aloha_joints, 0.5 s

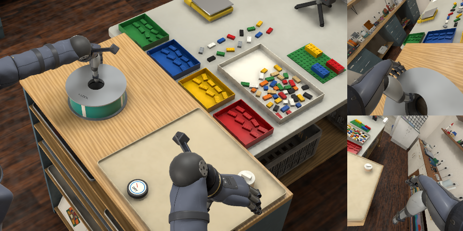R joints 102 13 -74 83 -115 96 -115, 595 4 1167, 0 0 -100, 100 0 0, 96, tips 15 -12 123, 21 106 124, 4 106 125, -13 107 122, -28 104 102. L joints 62 86 -70 67 59 -58 64, 454 769 934, 8 0 -100, -32 -95 -2, 65, tips 15 -6 125, 20 -86 126, 4 -86 125, -12 -84 122, -28 -84 109. Torso joints 679. Camera 250 -602 2218, 22 63 -74, 95 -30 3
[1.089, 1.504, -1.224, 1.165, 1.038, -1.007, 1.126, 0.68, 0.015, -0.006, 0.125, 0.020, -0.086, 0.126, 0.004, -0.086, 0.125, -0.012, -0.084, 0.122, -0.028, -0.084, 0.109, 1.781, 0.232, -1.286, 1.445, -2.015, 1.679, -2.015, 1.00, 0.015, -0.012, 0.123, 0.021, 0.106, 0.124, 0.004, 0.106, 0.125, -0.013, 0.107, 0.122, -0.028, 0.104, 0.102, 0.679]

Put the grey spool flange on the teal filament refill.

[1.071, 1.499, -1.202, 1.093, 1.286, -0.836, 0.650, 0.53, 0.015, -0.018, 0.125, 0.020, -0.081, 0.126, 0.004, -0.082, 0.125, -0.012, -0.083, 0.122, -0.028, -0.084, 0.109, 1.781, 0.230, -1.287, 1.442, -2.016, 1.679, -2.015, 1.00, 0.015, -0.012, 0.123, 0.021, 0.106, 0.124, 0.004, 0.106, 0.125, -0.013, 0.107, 0.122, -0.028, 0.104, 0.102, 0.679]
